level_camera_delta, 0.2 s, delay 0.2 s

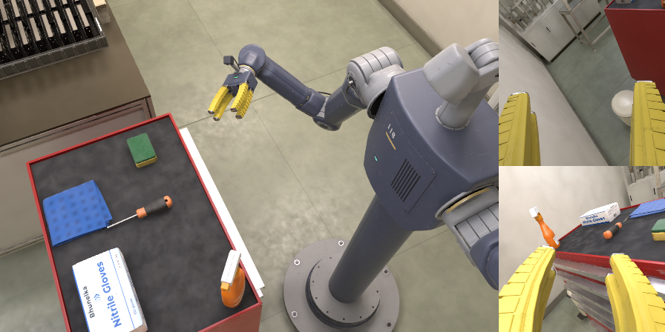R -61 1028 818, -35 0 -94, -81 51 30, 64. L 421 890 -56, -92 39 -10, 9 43 90, 110. Camera 2095, 1 85 53, 100 -1 0

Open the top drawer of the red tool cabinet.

R484563504475528458499 L500500500
